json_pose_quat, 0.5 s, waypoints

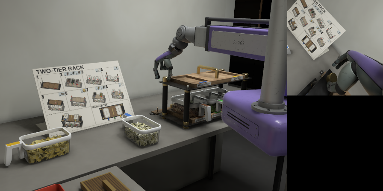R 633 251 1005, -1 -1 -100, 78 63 -1, 46, tips 12 13 122, 24 74 123, 6 74 123, -9 31 79, -18 32 70. Base. Camera -608 609 1274, 94 -20 -27, -21 -98 0
{"arm": {"position": [0.633, 0.251, 1.005], "rotation": [0.001, -0.432, -0.902, 0.006], "gripper": 0.046, "thumb": [0.012, 0.013, 0.122], "index": [0.024, 0.074, 0.123], "middle": [0.006, 0.074, 0.123], "ring": [-0.009, 0.031, 0.079], "little": [-0.018, 0.032, 0.070]}, "base": [0.000, 0.000, 0.000]}

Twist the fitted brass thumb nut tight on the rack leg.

{"arm": {"position": [0.654, 0.258, 1.005], "rotation": [0.000, -0.433, -0.901, 0.001], "gripper": 0.031, "thumb": [0.016, 0.028, 0.120], "ring": [-0.009, 0.031, 0.078], "little": [-0.017, 0.032, 0.071]}, "base": [0.000, 0.000, 0.001]}
